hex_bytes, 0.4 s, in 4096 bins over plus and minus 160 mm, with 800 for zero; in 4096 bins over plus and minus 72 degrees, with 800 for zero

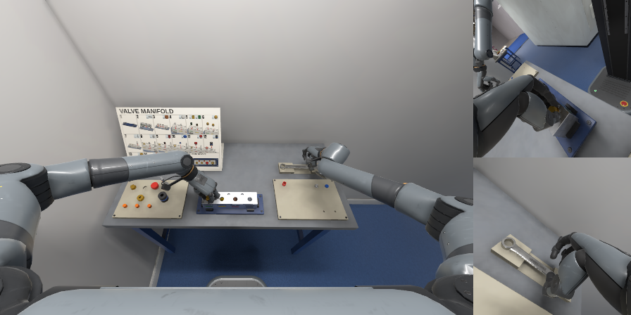R 350 690 513, 0 100 0, 0 0 100, 16, tips 18 24 107, 26 69 109, 6 44 75, -13 40 66. L -122 681 325, 0 100 1, -94 0 34, 11, tips 19 -34 123, 25 -60 123, 6 -64 124, -13 -42 57. Base. Head 0 52. Camera 752, 0 78 62, 100 0 0

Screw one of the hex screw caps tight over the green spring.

800800800800800800D5B8008008008008008008008008008008008007F880B8028037FFD2DFFF7EE8098027FF80D7FE8008008007FE7EF7FA800800800800800
